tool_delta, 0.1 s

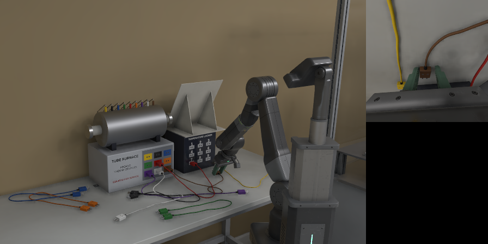R 187 766 1919, -30 87 40, -81 -1 -59, 36. Base. Camera 781, 0 25 97, 100 -1 0

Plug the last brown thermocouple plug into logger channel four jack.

R504500502500501500464 B500500500
